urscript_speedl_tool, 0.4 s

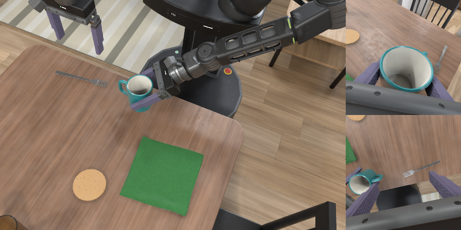R -209 633 610, 0 100 0, -92 0 40, 110. L -68 804 560, -83 54 -16, -19 0 98, 79. Camera 904, 6 85 52, 100 -7 0

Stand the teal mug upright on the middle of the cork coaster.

speedl(in_tool([0.000, 0.000, 0.000, 0.00, 0.00, 0.00]), a=5) # right
rq_move(0) # right
speedl(in_tool([0.046, -0.120, 0.076, 0.29, 0.00, -0.19]), a=5) # left
rq_move(96) # left
